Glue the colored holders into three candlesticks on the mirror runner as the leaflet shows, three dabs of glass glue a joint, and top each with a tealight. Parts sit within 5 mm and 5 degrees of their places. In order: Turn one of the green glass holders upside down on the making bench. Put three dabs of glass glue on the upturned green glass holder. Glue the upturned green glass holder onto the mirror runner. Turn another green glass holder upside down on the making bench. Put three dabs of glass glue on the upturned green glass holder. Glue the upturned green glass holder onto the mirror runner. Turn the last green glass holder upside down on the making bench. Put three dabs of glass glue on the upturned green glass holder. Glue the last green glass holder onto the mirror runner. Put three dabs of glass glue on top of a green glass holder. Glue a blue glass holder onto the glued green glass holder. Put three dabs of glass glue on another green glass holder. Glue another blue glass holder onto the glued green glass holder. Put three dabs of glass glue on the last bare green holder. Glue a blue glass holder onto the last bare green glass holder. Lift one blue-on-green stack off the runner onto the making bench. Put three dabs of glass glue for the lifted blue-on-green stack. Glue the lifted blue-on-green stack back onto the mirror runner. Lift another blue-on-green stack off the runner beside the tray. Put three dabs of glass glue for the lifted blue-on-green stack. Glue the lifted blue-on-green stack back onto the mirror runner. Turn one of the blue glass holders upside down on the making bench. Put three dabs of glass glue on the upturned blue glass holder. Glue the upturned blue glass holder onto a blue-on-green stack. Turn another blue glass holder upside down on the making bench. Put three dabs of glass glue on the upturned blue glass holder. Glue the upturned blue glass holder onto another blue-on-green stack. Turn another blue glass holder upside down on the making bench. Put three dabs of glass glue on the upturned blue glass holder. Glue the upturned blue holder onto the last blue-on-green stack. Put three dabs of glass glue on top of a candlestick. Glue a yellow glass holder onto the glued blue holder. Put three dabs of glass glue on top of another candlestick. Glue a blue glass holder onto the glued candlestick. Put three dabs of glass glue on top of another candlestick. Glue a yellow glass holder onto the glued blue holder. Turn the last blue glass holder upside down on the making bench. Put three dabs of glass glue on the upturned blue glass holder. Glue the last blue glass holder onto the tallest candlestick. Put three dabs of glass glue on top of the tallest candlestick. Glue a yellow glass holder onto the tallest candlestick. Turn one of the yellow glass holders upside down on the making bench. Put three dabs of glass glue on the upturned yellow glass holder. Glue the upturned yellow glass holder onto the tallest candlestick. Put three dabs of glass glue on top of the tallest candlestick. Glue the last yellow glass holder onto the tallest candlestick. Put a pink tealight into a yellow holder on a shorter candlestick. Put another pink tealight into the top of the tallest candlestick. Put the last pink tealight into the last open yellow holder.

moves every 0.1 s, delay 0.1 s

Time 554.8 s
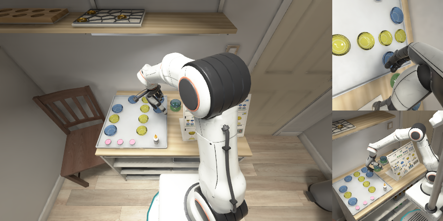C549 R491660394547586479454544577096t522507677i533625678m509625678r486557594l470555585e521538305 E500550

R489497487487513500500
R488497485487512499500
R486496484487511499500
R485495482486511499500
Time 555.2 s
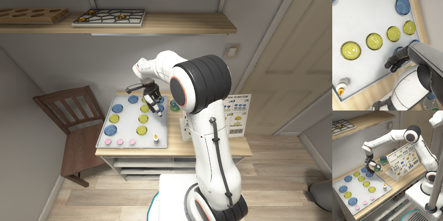C549 R486658387541579454468559574096t522507677i533625678m509625678r486557594l470555585e517542312 E500550

R485496481485510498500
R483497479485509498500
R481498477484507498500
R480498475484505497500
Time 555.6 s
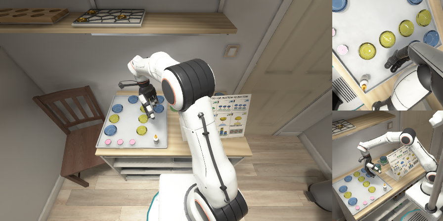C549 R478656378535566433480575564096t522507677i533625678m509625678r486557594l470555585e513548318 E500550

R480500472483503496500
R481502470483500496500
R483503468484497496500
R486504467485494496500
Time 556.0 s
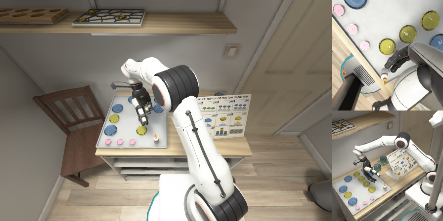C549 R469655366534546418486588545096t522507677i533625678m509625678r486557594l470555585e506556323 E500550

R490505470487492497500
R492507474489491498500
R494505481492494498500
R497503487495496499500
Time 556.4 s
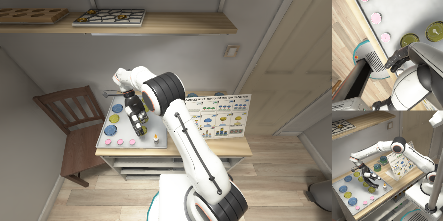C549 R464657353546529416487596525096t522507677i533625678m509625678r486557594l470555585e499562325 E500550

R500501493497498500500
hold
hold
R501499499500500500500i500501500m500499500
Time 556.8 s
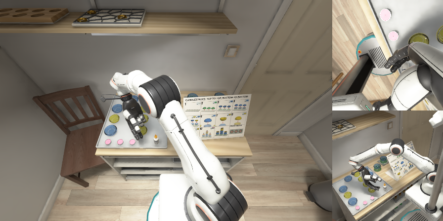C549 R463657349550523416487597520096t522507677i533625678m509625678r486557594l470555585e496564325 E500550

R502499497499498500500t500506500i500495500m500494500
R503500493498496500500t500512500i500490500m500488500
R504502488497492499500t500512500i500490500m500488500
R504504485495489499500t500510500i500490500m500495500
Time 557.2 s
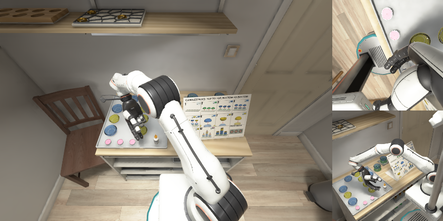C549 R464658348552522417487598518085t522513677i533620678m509619678r486557594l470555585e496564325 E500550

R505506482493487499500t500503500i500495500m500496500
R506507480492485499500t499502500i500496500
R507508480493484500500t499500500
R507507479492484500500t500506499i500496499m500496499r500500498l500500498
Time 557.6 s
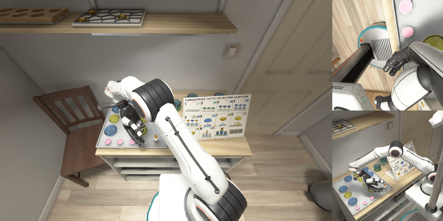C549 R466660342567514427486599506068t522521677i533611678m509611678r486557594l470555585e491566323 E500550

R508506483492484499500t500501500i500499500m500499500r500501500l501500500
R509507486492484499500r500500501l500500501
R509506490492485500500r500500501l500500501
R511505492492485500500m500501500
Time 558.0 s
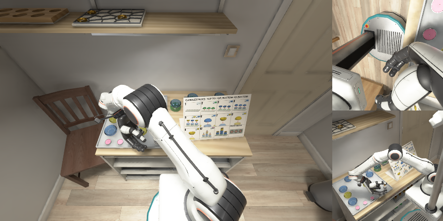C549 R470663336583505445487599490064t521523677i533609678m509609678r486557594l470555584e486568319 E500550

R512505492492484500500
R512505492492484500500
R511505493493484500500
R511505493493485500500
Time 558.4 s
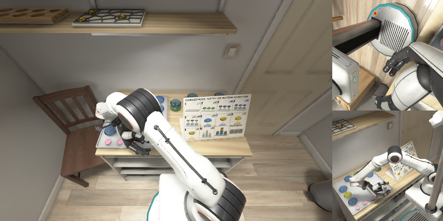C549 R476665334594500466492597476065t521523677i533609678m509610678r486557594l470555585e482570316 E500550

R511504493492485499500
R511503493492484499500
R510503494491485499500
R509503496491485499500
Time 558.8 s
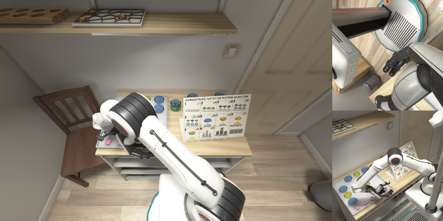C549 R480667332599496490500593463065t521523677i533609678m509610678r486557594l470555585e479570312 E500550

R507503499491485499500
R505503499490486498500
R505503501490486498500
R506503501490486497500
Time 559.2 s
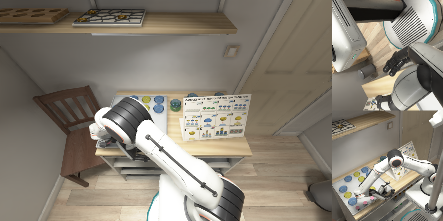C549 R483669333599494513512586451065t521523677i533609678m509610678r486557594l470555585e475570308 E500550

R507503501491486497500
R507503501490485498500
R507503501490486498500
R506503501490486498500
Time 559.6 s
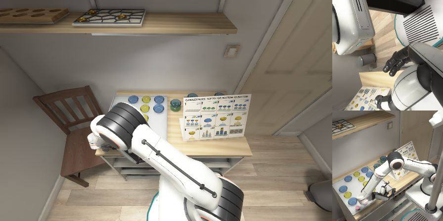C549 R485670335593494536527578443065t521523677i533609678m509610678r486557594l470555585e473571304 E500550

R507503501490486497500
R507502501490486497500
R506502501490486498500
R505502501490486497500
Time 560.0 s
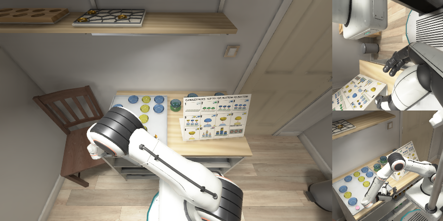C549 R487672337583497556543567439065t521523677i533609678m509610678r486557594l470555585e471570300 E500550

R504502500490486496500
R502503500490487495500
R500504500490488494500
R499505500490488494500
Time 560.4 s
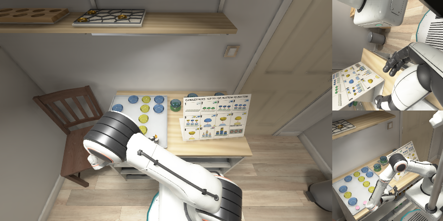C549 R488674338569502572560554441065t521523677i533609678m509610678r486557594l470555585e470569295 E500550

R499505500490488493500
R499504500490488493500
R500504500489487493500
R500503500490488494500
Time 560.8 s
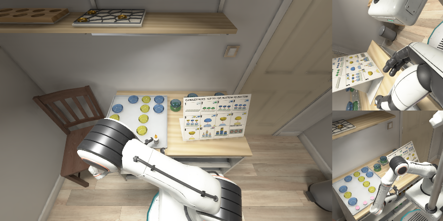C549 R486676339555508583575538446065t521523677i533609678m509610678r486557594l470555585e468570291 E500550

R499503500490488494500
R499504500489488494500
R500503501489487493500
R500503501490488493500
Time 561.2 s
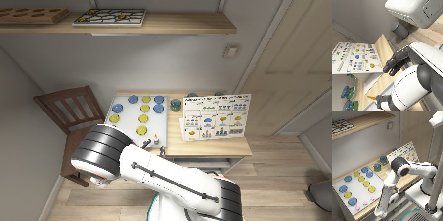C549 R485679340540517590588522457065t521523677i533609678m509610678r486557594l470555585e467569286 E500550

R500504501490488493500
R499504501490488494500
R499503501491489495500
R500502501492491495500
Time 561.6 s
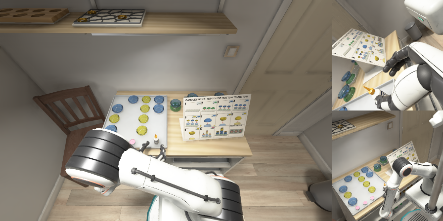C549 R483681340525528593596507472065t521523677i533609678m509610678r486557594l470555585e467567283 E500550

R501501501495494496500
R500501501497496498500
hold
hold
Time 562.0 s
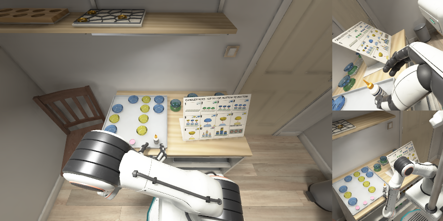C549 R483682341517535592598499483065t521523677i533609678m509610678r486557594l470555585e468565281 E500550

hold
hold
hold
R502500501
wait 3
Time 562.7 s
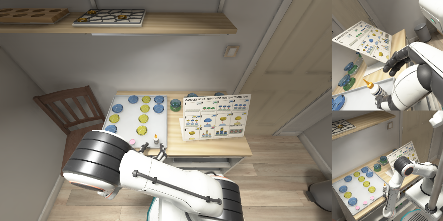C549 R483682341516535592598499483065t521523677i533609678m509610678r486557594l470555585e468565281 E500550

R501501502
R502503505
R503506509
R503508511
R502509513
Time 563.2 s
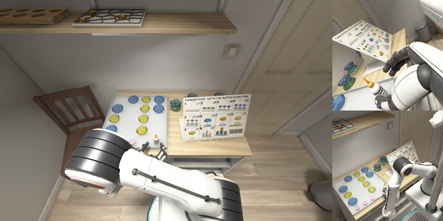C549 R483684343517535592598499482065t521523677i533609678m509610678r486557594l470555585e468567283 E500550

R502510514
R503510513
R503508512
R504506511
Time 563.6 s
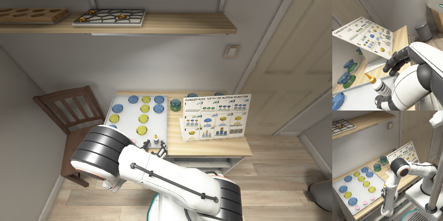C549 R484688349517535592598499482065t521523677i533609678m509610678r486557594l470555585e466571287 E500550

R503505510499500501500
R502504509
R502503508
R502502505
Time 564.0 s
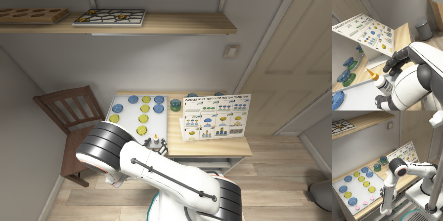C549 R485691354516536592598500482065t521523677i533609678m509610678r486557594l470555585e466573291 E500550

R502501502
R501500501
hold
hold
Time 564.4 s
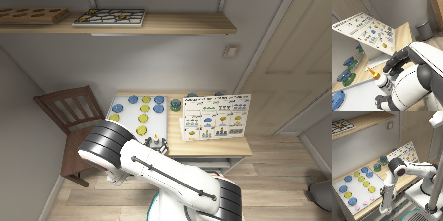C549 R485692355516536592598500482065t521523677i533609678m509610678r486557594l470555585e466573293 E500550

hold
Rt500505500i500494500m500494500
hold
Rt500505500i500494500m500494500
Rt500505500i500494500m500494500
Ri500494500m500494500
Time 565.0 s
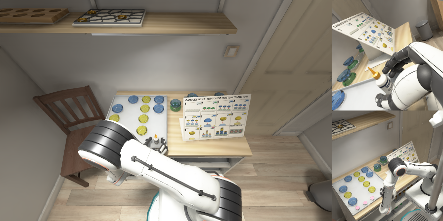C549 R485692355516536592598500482055t521527677i533603678m509604678r486557594l470555585e466573293 E500550

Rt500504500i500494500m500494500
Rt500505500i500494500m500494500
Rt500505500i500494500m500494500
Rt500505500i500493500m500494500
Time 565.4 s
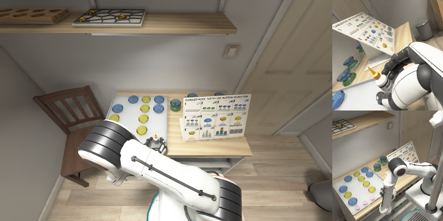C549 R485692355516536592598500482042t521533677i533595678m509596678r486557594l470555585e466573293 E500550

Rt500505500i500493500m500494500
Rt500505500i500493500m500494500
Rt500506500i500493500m500494500
Rt500504499i500497499m500499499
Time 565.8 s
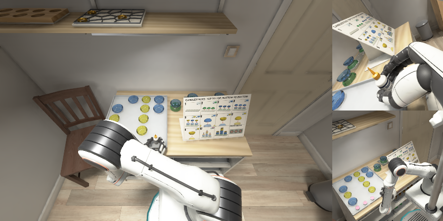C549 R485692355516536592598500482029t522538677i534588679m509589679r486557594l470555585e466573293 E500550

Rt500507498i500497498m500498498r500501497l501501497
Rr500500496l501501496
Rr500500496
Ri499497499r500500496l500500496
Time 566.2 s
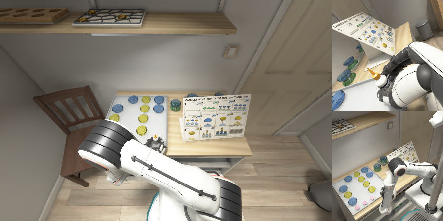C549 R485692355516536592598500482028t521538677i534587678m509588678r486558591l470556582e466573293 E500550

hold
Rr500501496l500501497
hold
hold
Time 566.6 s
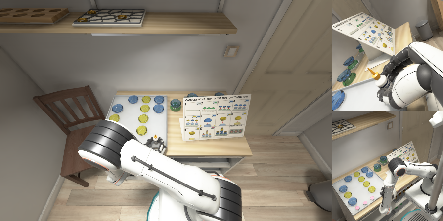C549 R485692355516536592598500482028t521538677i534587678m509588678r486558586l470557578e466573293 E500550

R501496499t501506499r499501498l500501499
R501491499
R501484498
R501477498
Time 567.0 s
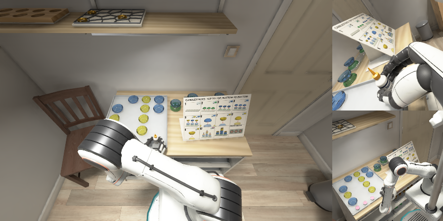C549 R485689355516536592598500483028t521538677i534587678m509588678r485559584l469558576e467572292 E500550

R502473501502501500500
R501473505504501501500
R501477513507502503500
R502482520510502505500
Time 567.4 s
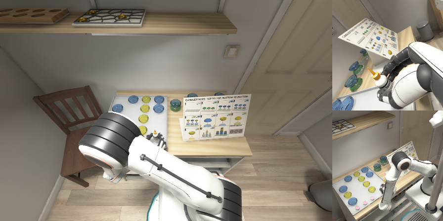C549 R485678356516534593598502482028t521538677i534587678m509588678r485559584l469558576e472563291 E500550

R503487528513503506500
R504491531515504507500
R505492532516504508500
R505493531516504509500
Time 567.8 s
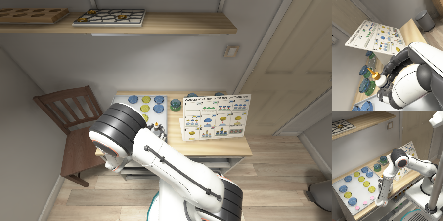C549 R486672369519517597596515478028t521538677i534587678m509588678r485559584l469558576e475563297 E500550

R506494530515504510500
R508495530514504510500
R509495528513504510500
R508494527513504511500
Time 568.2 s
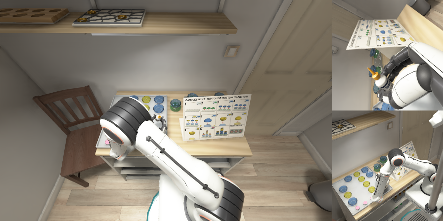C549 R489668383524499597591534477028t521538677i534587678m509588678r485559584l469558576e476567306 E500550

R508495525513504512500
R510497524512505512500
R510498524511505512500
R510498523510504513500
